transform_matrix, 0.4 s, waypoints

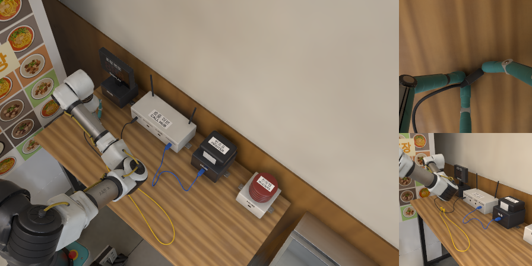R 529 92 13, 7 1 -100, 64 -77 4, 19, tips 0 -7 199, 29 17 199, -6 4 199. Base. Camera -18 -569 1335, 48 18 -86, 49 -86 10
matrix: 0.763 0.642 0.074 0.529 0.644 -0.765 0.010 0.092 0.063 0.040 -0.997 0.013; gripper: 0.019; thumb: 0.000 -0.007 0.199; index: 0.029 0.017 0.199; middle: -0.006 0.004 0.199
base: 0.000 0.000 0.000

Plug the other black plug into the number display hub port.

matrix: 0.644 0.564 0.517 0.522 0.617 -0.783 0.084 0.091 0.452 0.265 -0.852 0.016; thumb: 0.000 -0.006 0.199; index: 0.030 0.017 0.200; middle: -0.006 0.003 0.199
